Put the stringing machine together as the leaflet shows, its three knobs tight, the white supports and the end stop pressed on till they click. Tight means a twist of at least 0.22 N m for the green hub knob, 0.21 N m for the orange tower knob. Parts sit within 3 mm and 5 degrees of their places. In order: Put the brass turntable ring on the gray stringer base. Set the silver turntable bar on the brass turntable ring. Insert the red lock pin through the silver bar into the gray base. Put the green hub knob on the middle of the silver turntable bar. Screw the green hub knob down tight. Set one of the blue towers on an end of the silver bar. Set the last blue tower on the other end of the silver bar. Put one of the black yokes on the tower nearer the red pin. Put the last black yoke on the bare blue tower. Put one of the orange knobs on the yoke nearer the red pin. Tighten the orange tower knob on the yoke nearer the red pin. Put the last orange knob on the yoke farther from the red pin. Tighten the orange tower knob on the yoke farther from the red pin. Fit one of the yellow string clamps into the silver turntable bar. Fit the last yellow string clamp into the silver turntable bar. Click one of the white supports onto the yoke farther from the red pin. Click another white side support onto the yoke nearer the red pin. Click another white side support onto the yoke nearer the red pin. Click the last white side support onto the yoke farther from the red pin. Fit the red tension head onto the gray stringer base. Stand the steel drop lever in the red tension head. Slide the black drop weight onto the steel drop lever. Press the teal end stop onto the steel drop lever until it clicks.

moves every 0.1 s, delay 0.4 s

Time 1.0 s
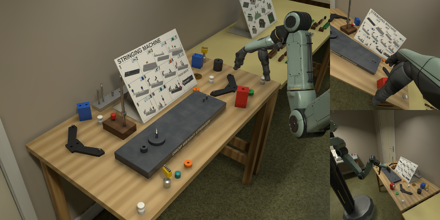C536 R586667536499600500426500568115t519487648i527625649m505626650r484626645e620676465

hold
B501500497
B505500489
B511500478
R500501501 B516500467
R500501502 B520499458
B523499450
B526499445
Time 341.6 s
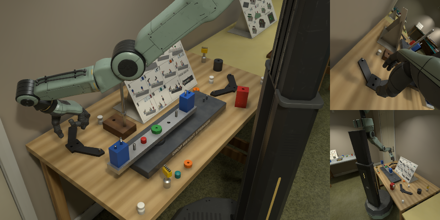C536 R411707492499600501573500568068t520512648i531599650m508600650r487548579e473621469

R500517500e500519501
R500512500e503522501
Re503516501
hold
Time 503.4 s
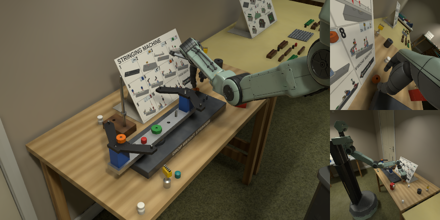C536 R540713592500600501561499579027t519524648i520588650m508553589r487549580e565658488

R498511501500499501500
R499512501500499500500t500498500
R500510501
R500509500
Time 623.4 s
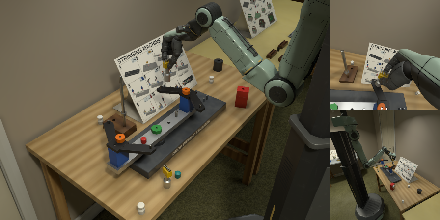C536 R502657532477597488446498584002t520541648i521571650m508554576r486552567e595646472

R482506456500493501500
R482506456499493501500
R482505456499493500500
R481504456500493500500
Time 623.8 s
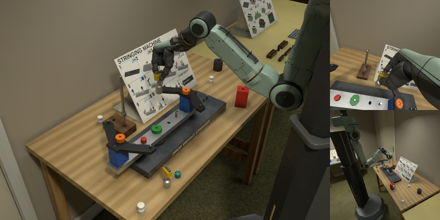C536 R494659512479597486438498578002t520541648i521571650m508554576r486552567e597646468

R481505456500493501500
R482506457499493501500
R484509461499494500500
R485513466499495500500
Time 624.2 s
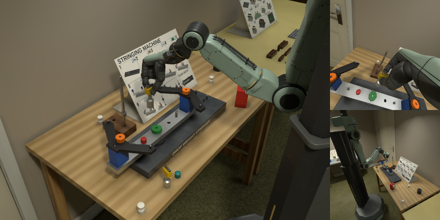C536 R486661492480597484430497572002t520541648i521571650m508554576r486552567e597646466

R487517475499497501500
R491520484500498501500
R495518491
R497512495
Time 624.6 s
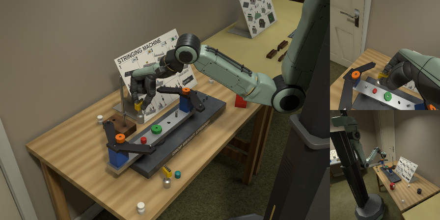C536 R479665474482597483424497565002t520541648i522571650m508554576r486552567e594646464

R498506498
hold
hold
hold
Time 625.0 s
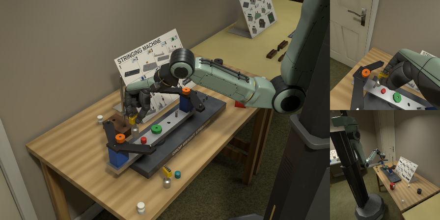C536 R475673467482597482422497563002t520541648i522571650m508554576r486552567e594646463

hold
Rt504524492
hold
R501500500
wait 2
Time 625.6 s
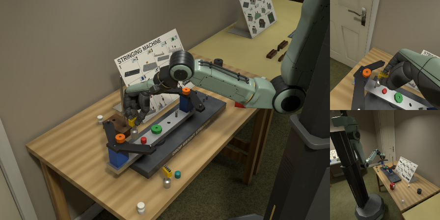C536 R475674467481597482422496563002t520541648i522571650m508554576r486552567e594646463

hold
R499501500500501500500
R498503500
R498504500500501500500
R498506501500501500500
R498508501500502500500
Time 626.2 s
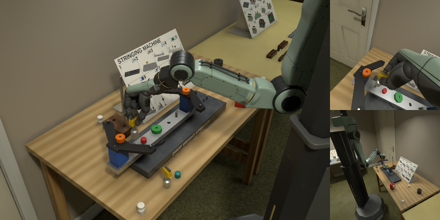C536 R475674467481597482422496563002t520541649i522571650m508554576r486552567e594646463

R498509501
R499509500
R500507500
R500505500
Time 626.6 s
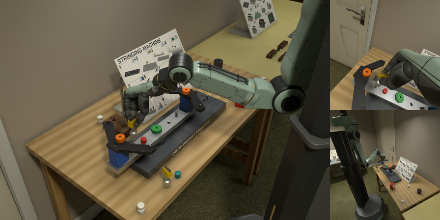C536 R474676467481597482423497564002t520541649i522571650m508554576r486552567e594646463

R500503500
R500502500
hold
hold
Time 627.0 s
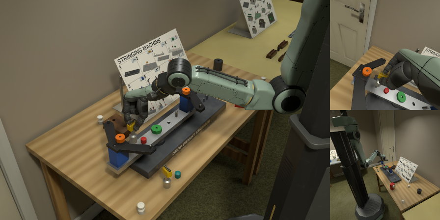C536 R473680467481597483424497565002t520541649i522571650m508554576r486552567e594646463

R500500500
hold
hold
R501501500
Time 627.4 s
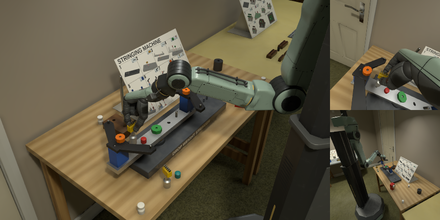C536 R473681467481597483424497565002t520541649i522571650m508554576r486552567e594646463

R501503500500501500500
R501504500
R500503500
R500503500t502524491
R500503500
R500504500
R500504500
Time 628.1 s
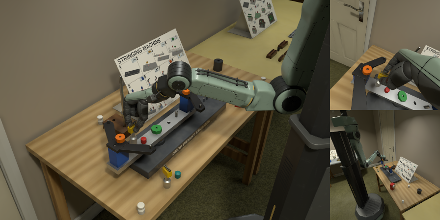C536 R473682467481597483425497566000t520542648i522569650m508554576r486552567e595646463

R500504500
R500504500
R500504500
R500503500
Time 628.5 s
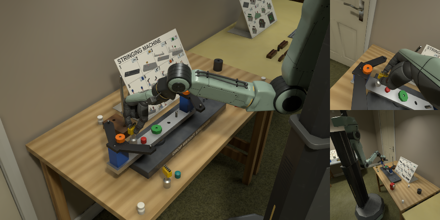C536 R473684467481597483425497566000t520543648i522569650m508554576r486552567e595646463

R500503500
R500503500
R500503500
R500504500
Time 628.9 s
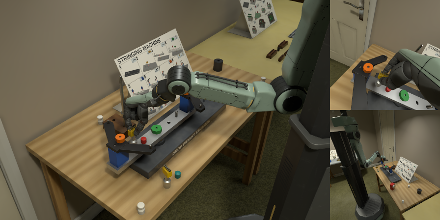C536 R473686467481597483425497566000t520543648i522569650m508554576r486552567e595646463

R500504500
R500503500
R500503500
R501504500
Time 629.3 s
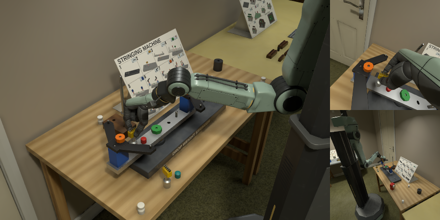C536 R473687467481597483425497566000t520543648i522569650m508554576r486552567e595646463

R501504500
R500500500
hold
hold
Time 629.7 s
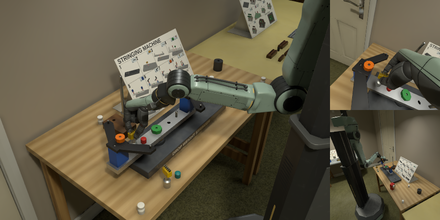C536 R473689467481597483425497566000t520543648i522569650m508554576r486552567e595646463

hold
hold
hold
hold
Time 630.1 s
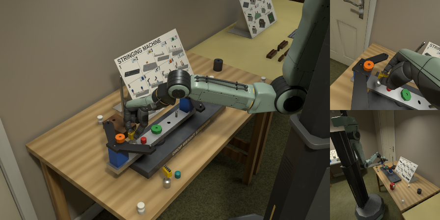C536 R473689467480597483425497566000t520543648i522569650m508554576r486552567e595646463

hold
R501501500500502500500
hold
R501502500500502500500
hold
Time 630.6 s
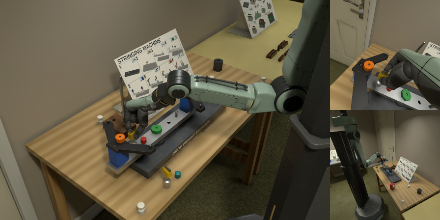C536 R473689467481597483425497566000t520543648i522569650m508554576r486552567e595646463

hold
hold
R500500500
hold
